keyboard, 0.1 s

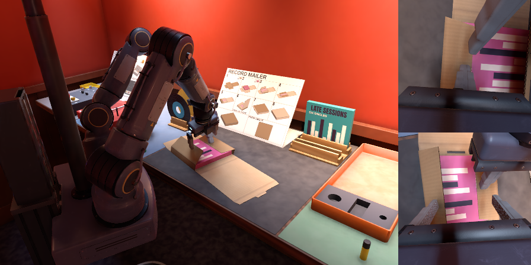R -16 539 1055, -3 91 42, 82 -22 54, 110. L 15 584 1124, 20 90 -38, -83 -5 -55, 0. Base. Camera 623, -3 43 90, 100 6 0

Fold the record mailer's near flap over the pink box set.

R> d3 f7 w2 j1 x1
